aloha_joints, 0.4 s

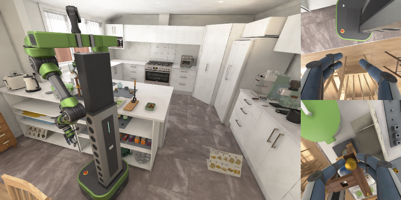R joints 17 69 35 41 -109 88, 759 -365 1224, 0 -1 -100, -6 -100 1, 28, tips 0 -23 145, 12 21 146, -12 24 147. L joints -4 -51 116 3 -105 4, 37 219 840, 0 0 -100, -100 0 0, 40, tips 0 29 145, 12 -28 146, -12 -28 146. Torso joints 767. Base. Camera -915 584 1675, 44 -78 -44, -86 -51 4
[-0.077, -0.889, 2.021, 0.050, -1.828, 0.075, 0.31, 0.000, 0.029, 0.145, 0.012, -0.028, 0.146, -0.012, -0.028, 0.146, 0.305, 1.196, 0.609, 0.712, -1.901, 1.532, 0.22, 0.000, -0.023, 0.145, 0.012, 0.021, 0.146, -0.012, 0.024, 0.147, 0.767, 0.000, 0.000, 0.000]

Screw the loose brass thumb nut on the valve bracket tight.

[-0.077, -0.890, 2.021, 0.050, -1.827, 0.076, 0.32, 0.000, 0.029, 0.145, 0.012, -0.027, 0.147, -0.012, -0.027, 0.147, 0.301, 1.302, 0.397, 0.682, -1.926, 1.338, 0.13, 0.000, -0.016, 0.144, 0.012, 0.013, 0.146, -0.012, 0.016, 0.145, 0.767, 0.000, 0.000, 0.000]
